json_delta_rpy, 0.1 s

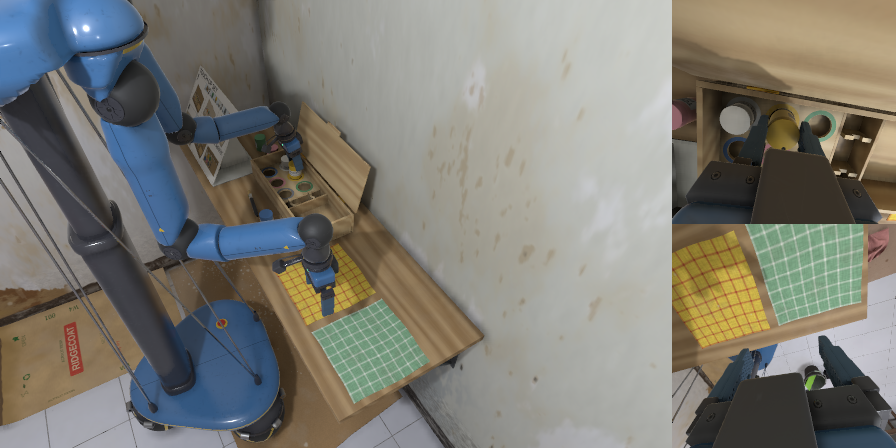R 336 -374 985, 0 0 -100, 0 -100 0, 94. L 497 269 887, 19 2 -98, 11 -99 0, 43. Base. Camera 117 -1011 1900, 27 65 -71, 92 -39 -1

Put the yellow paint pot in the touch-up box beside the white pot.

{"left": {"position": {"x": 0.3, "y": 0.3, "z": -6.0}, "grip": 0.36}}
